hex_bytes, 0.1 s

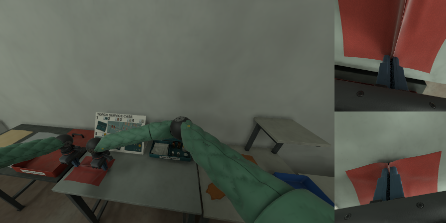R -406 691 458, 0 100 0, -13 0 -99, 3. L -609 692 485, -1 100 0, -13 -1 -99, 3. Camera 723, 0 49 87, 100 -1 0

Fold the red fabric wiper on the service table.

7FE8027CE800800800FD87FC8087CD800800800FD8
